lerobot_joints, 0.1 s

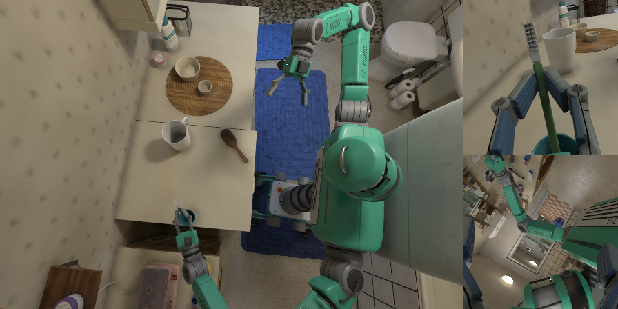R joints 164 78 54 128 -23 -60 120, 299 -228 421, 8 87 -50, -93 -12 -35, 116. L joints 109 53 49 101 57 -29 36, 607 200 204, 50 -87 -7, -87 -50 0, 10. Torso joints 330. Camera 414 167 1091, 4 -25 -97, -98 -19 0
{"right_j1.pos": 163.8, "right_j2.pos": 78.3, "right_j3.pos": 53.9, "right_j4.pos": 128.0, "right_j5.pos": -22.5, "right_j6.pos": -59.6, "right_j7.pos": 119.5, "right_grip.pos": 100, "left_j1.pos": 109.5, "left_j2.pos": 53.2, "left_j3.pos": 49.0, "left_j4.pos": 100.8, "left_j5.pos": 56.7, "left_j6.pos": -29.0, "left_j7.pos": 35.7, "left_grip.pos": 9, "t1.pos": 330.4}

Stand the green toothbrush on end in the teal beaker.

{"right_j1.pos": 163.8, "right_j2.pos": 78.3, "right_j3.pos": 53.9, "right_j4.pos": 128.0, "right_j5.pos": -22.5, "right_j6.pos": -59.7, "right_j7.pos": 119.5, "right_grip.pos": 100, "left_j1.pos": 103.5, "left_j2.pos": 53.2, "left_j3.pos": 50.7, "left_j4.pos": 99.5, "left_j5.pos": 58.3, "left_j6.pos": -30.6, "left_j7.pos": 30.6, "left_grip.pos": 0, "t1.pos": 330.4}
